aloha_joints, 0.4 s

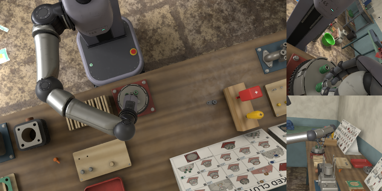R joints 104 15 87 65 -41 -102 -97, 455 34 119, 0 1 -100, -89 45 0, 13, tips 13 26 105, 20 52 105, 5 52 105, -8 34 55. Torso joints 621. Base. Camera 548 61 1122, -11 3 -99, 30 95 0
[1.817, 0.269, 1.510, 1.143, -0.707, -1.782, -1.696, 0.17, 0.013, 0.026, 0.105, 0.020, 0.052, 0.105, 0.005, 0.052, 0.105, -0.008, 0.034, 0.055, 0.621, 0.000, 0.000, 0.000]

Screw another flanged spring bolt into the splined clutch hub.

[1.815, 0.212, 1.508, 1.082, -0.731, -1.871, -1.813, 0.00, 0.013, 0.028, 0.104, 0.020, 0.045, 0.105, 0.005, 0.050, 0.105, -0.008, 0.034, 0.055, 0.621, 0.000, 0.000, 0.000]
